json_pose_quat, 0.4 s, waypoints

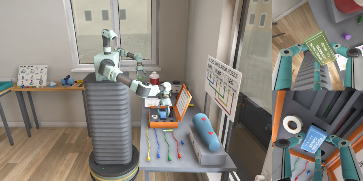R 516 -194 84, 0 0 -100, 100 0 0, 56, tips 0 -47 148, 27 16 149, -25 16 149. L 285 487 205, 0 0 -100, 100 9 0, 66, tips 0 47 147, 32 -20 146, -32 -21 146. Base. Camera 360 -1591 828, -6 93 -35, 100 5 -3
{"right": {"position": [0.516, -0.194, 0.084], "rotation": [0.001, 0.707, 0.707, 0.000], "gripper": 0.056, "thumb": [0.000, -0.047, 0.148], "index": [0.027, 0.016, 0.149], "middle": [-0.025, 0.016, 0.149]}, "left": {"position": [0.285, 0.487, 0.205], "rotation": [0.002, -0.675, -0.737, 0.001], "gripper": 0.066, "thumb": [0.000, 0.047, 0.147], "index": [0.032, -0.020, 0.146], "middle": [-0.032, -0.021, 0.146]}, "base": [0.000, 0.000, 0.000]}

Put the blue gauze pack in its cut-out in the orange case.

{"right": {"position": [0.516, -0.194, 0.080], "rotation": [0.001, 0.711, 0.704, -0.001], "gripper": 0.041, "thumb": [0.000, -0.043, 0.148], "index": [0.026, 0.015, 0.149], "middle": [-0.023, 0.013, 0.148]}, "left": {"rotation": [0.001, -0.675, -0.737, 0.001], "gripper": 0.051, "thumb": [0.000, 0.036, 0.146], "index": [0.032, -0.014, 0.145], "middle": [-0.031, -0.013, 0.145]}}
